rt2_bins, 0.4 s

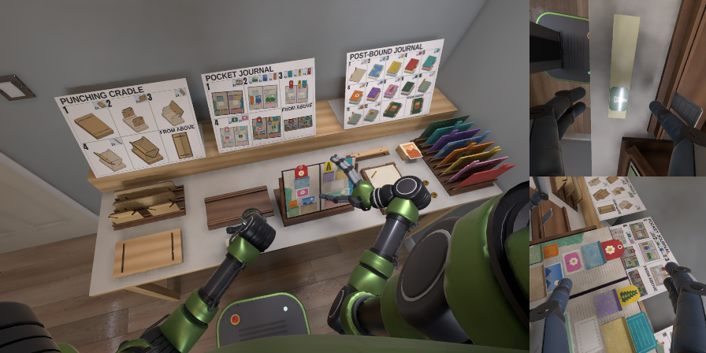R 463 -296 1035, 75 63 -19, 41 -24 88, 126, tips 0 -74 146, 12 73 147, -12 73 147. L 373 -26 879, 0 0 -100, 100 6 0, 89, tips 0 54 146, 12 -52 147, -12 -53 147. Base. Camera 100 -14 1704, 52 -9 -85, -18 -98 0

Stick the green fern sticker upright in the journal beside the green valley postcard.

0 128 128 128 128 128 128 1 128 128 128 128 128 128 128 128 128 131 128 122 128 128 128 150 128 116 117 128 141 116 128 140 117 128 128 128
